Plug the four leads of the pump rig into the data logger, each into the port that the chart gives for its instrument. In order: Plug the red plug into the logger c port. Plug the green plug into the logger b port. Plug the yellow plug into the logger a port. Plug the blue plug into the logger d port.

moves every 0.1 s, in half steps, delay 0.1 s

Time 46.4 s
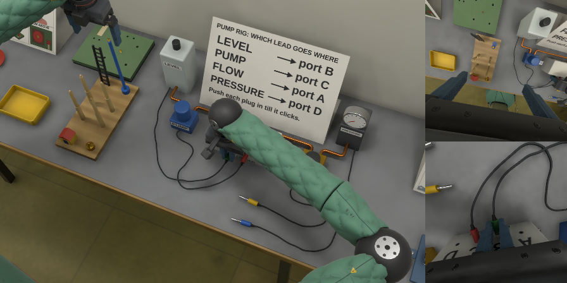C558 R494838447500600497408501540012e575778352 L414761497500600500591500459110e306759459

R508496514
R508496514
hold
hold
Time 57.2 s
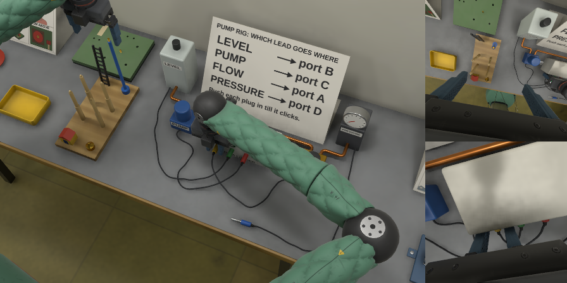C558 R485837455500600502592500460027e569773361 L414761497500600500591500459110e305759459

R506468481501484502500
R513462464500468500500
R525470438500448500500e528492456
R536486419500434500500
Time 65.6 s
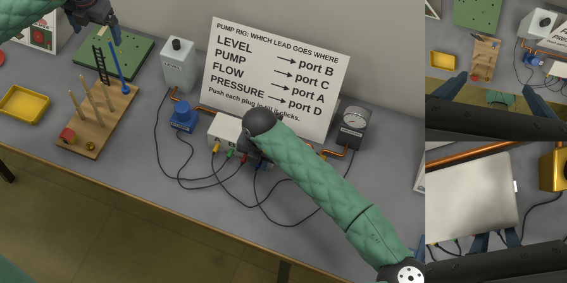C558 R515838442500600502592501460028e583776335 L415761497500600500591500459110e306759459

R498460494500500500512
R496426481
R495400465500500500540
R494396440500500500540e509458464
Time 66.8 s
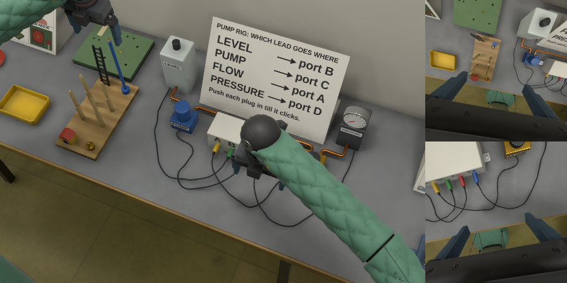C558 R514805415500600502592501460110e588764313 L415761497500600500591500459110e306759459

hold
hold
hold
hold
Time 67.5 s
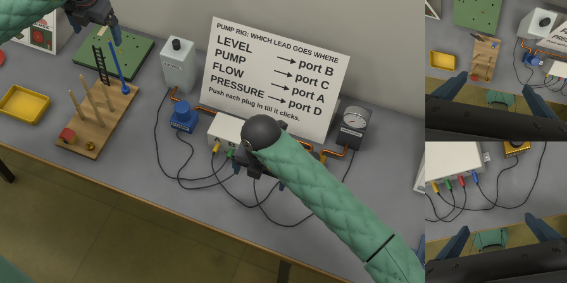C558 R514805415500600502592501460110e588764313 L415761497500600500591500459110e306759459

done
